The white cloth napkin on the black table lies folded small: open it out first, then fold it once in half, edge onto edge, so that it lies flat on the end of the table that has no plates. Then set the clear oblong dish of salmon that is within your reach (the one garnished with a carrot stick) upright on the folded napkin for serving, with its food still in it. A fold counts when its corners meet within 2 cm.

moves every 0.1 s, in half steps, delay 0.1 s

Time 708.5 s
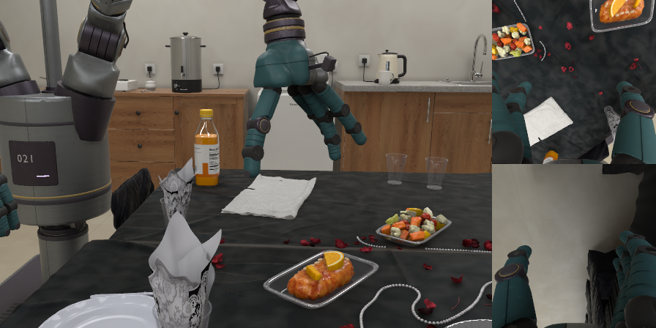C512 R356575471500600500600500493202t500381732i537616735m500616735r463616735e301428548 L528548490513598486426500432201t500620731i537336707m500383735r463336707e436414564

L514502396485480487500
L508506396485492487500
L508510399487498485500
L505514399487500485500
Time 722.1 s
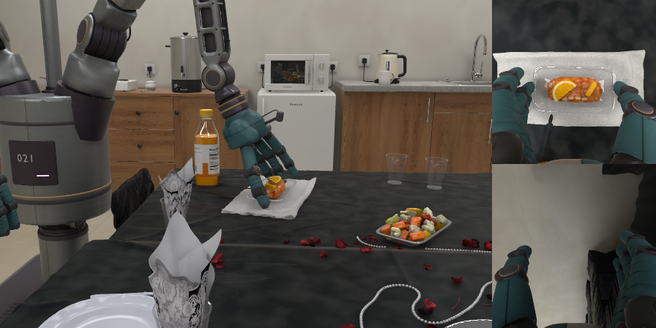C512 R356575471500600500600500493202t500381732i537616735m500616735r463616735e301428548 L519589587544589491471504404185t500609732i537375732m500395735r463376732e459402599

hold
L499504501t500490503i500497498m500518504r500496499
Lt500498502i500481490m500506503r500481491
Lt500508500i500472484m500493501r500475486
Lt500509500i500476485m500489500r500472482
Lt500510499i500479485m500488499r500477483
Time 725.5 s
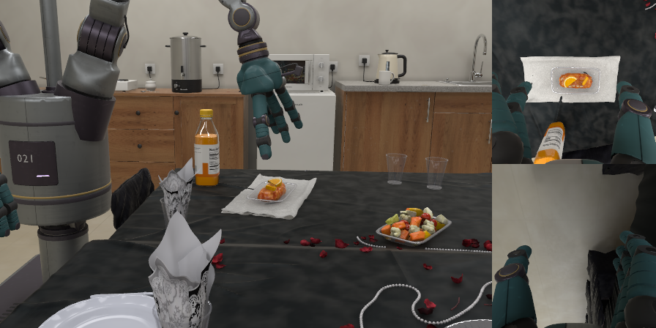C512 R356575471500600500600500493202t500381732i537616735m500616735r463616735e301428548 L522552587521598494471501404201t500620732i537336706m500383735r463336706e435380612

L519404506506500529500e511508494
L514422505504500525500
L509446505504500520500
L504472504
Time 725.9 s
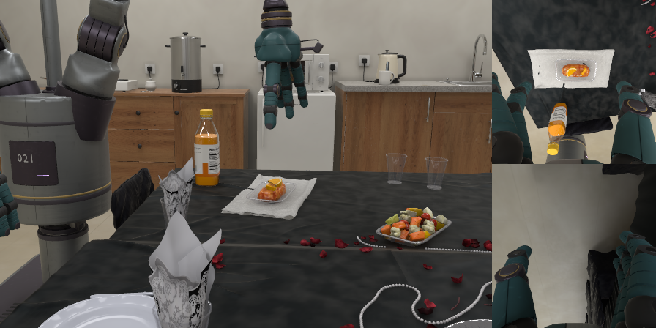C512 R356575471500600500600500493202t500381732i537616735m500616735r463616735e301428548 L525536588504600497472499404201t500620732i537336706m500383735r463336706e436380614

hold
hold
L497496503
hold
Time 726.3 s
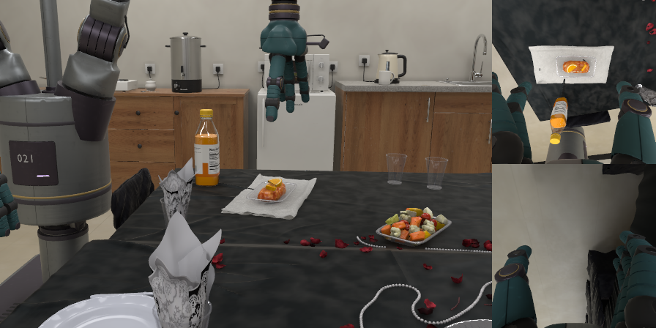C512 R356575471500600500600500493202t500381732i537616735m500616735r463616735e301428548 L525533588499600499472499404201t500620732i537336706m500383735r463336706e437381612

hold
hold
hold
hold
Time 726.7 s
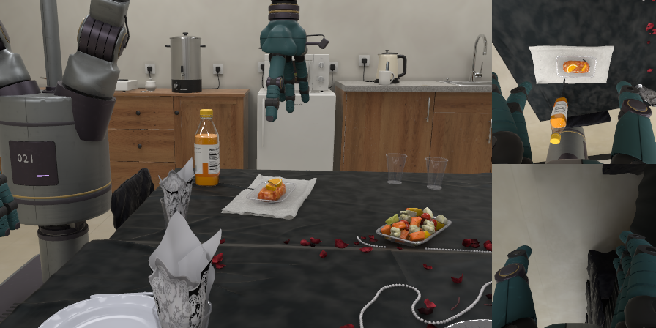C512 R356575471500600500600500493202t500381732i537616735m500616735r463616735e301428548 L525533588500600499472499404201t500620732i537336706m500383735r463336706e437381612

hold
hold
hold
hold
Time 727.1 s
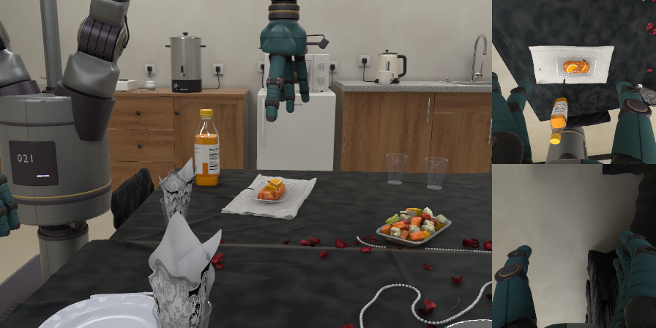C512 R356575471500600500600500493202t500381732i537616735m500616735r463616735e301428548 L525533588500600499472499404201t500620732i537336706m500383735r463336706e437381612

done
